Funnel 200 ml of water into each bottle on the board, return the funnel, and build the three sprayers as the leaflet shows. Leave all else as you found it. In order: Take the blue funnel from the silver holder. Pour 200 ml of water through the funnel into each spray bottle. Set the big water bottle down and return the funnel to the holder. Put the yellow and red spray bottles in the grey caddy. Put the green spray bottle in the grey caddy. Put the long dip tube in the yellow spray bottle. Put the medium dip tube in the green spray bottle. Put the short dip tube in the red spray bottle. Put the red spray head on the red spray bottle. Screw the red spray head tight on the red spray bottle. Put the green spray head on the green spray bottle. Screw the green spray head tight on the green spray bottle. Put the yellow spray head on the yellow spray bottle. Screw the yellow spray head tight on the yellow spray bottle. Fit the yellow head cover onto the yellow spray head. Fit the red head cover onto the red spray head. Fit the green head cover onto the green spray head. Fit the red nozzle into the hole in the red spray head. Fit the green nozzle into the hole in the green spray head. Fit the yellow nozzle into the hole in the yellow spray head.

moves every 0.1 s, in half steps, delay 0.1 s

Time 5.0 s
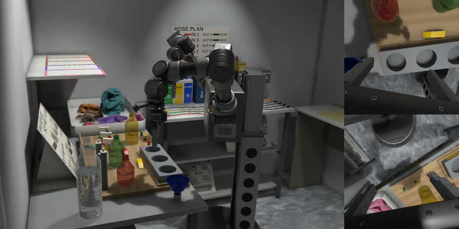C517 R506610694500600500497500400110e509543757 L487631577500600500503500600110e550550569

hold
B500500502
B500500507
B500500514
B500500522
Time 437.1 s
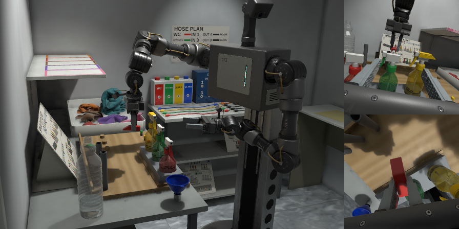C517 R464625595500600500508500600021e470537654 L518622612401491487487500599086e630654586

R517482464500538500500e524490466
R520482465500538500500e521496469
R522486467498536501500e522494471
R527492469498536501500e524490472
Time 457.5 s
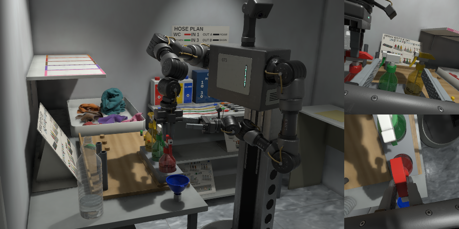C517 R500629574500600500594500533021e488540631 L518622612401491487487500599086e630654586

hold
hold
hold
hold
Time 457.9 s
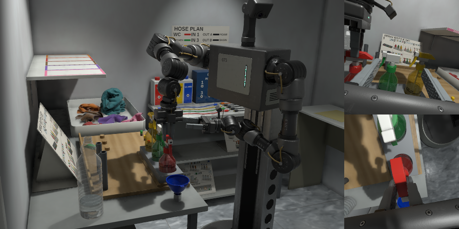C517 R500629574500600500594500533021e488540631 L518622612401491487487500599086e630654586

R501500502
R501504502
R500506500
R500506500500500500521
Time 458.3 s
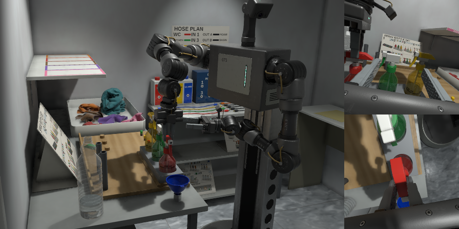C517 R500630574500600500594500533021e488540631 L518622612401491487487500599086e630654586

hold
hold
R500500500
hold
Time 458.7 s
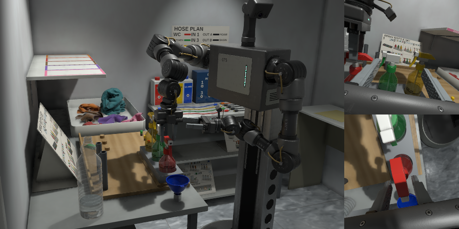C517 R500631574500600500594500533042e488540631 L518622612401491487487500599086e630654586

hold
hold
hold
hold
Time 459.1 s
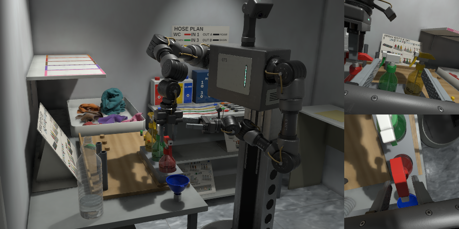C517 R500631574500600500594500533042e488541631 L518622612401491487487500599086e630654586

hold
hold
hold
hold
